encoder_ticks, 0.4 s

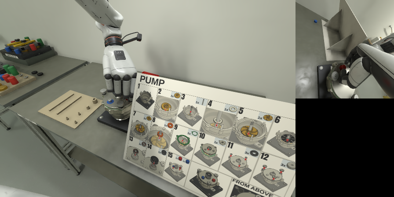R joints -3 36 88 -53 116 111, 533 -42 985, -12 8 -99, -82 -56 5, 10, tips 24 44 155, 25 90 157, 8 62 105, -14 57 94, -30 56 84. Torso joints 586. Camera 136 -216 1321, 76 17 -63, 18 -98 -5
2017,2460,3050,1449,3363,3315,10,24,44,155,25,90,157,8,62,105,-14,57,94,-30,56,84,586

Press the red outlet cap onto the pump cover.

2017,2455,3041,1438,3383,3301,6,25,48,153,26,86,155,9,62,103,-14,57,91,-30,56,83,586
